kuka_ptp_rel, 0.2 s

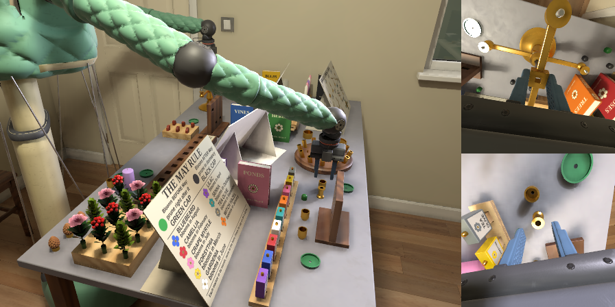R joints 56 55 -79 56 -96 65 130, 821 -697 92, 0 0 -100, 77 -64 0, 44. L joints 57 51 -72 98 69 -84 5, 770 313 239, -1 0 -100, 64 77 0, 28. Torso joints 936. Base. Camera 81 -1552 750, 36 81 -47, 92 -40 0

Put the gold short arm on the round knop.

L: PTP_REL {A1 -0.01, A2 -0.14, A3 -0.37, A4 -0.24, A5 -0.11, A6 0.38, A7 0.03}
L: GRIP(18.8)
